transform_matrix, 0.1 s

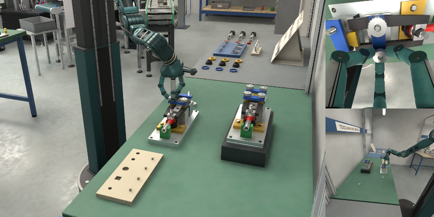R 564 -117 127, 0 -1 -100, -17 -99 1, 20, tips 0 -18 151, 17 10 152, -16 9 152. Base. Camera 1482 -1060 699, -65 63 -43, 70 71 -2
matrix: 0.985 -0.171 -0.004 0.564 -0.171 -0.985 -0.014 -0.117 -0.002 0.014 -1.000 0.127; gripper: 0.020; thumb: 0.000 -0.018 0.151; index: 0.017 0.010 0.152; middle: -0.016 0.009 0.152
base: 0.000 0.000 0.000

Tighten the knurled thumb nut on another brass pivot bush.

matrix: 0.806 -0.592 0.005 0.565 -0.592 -0.806 -0.001 -0.116 0.004 -0.002 -1.000 0.129; gripper: 0.005; thumb: 0.000 -0.005 0.145; index: -0.004 0.001 0.140; middle: 0.004 0.000 0.141
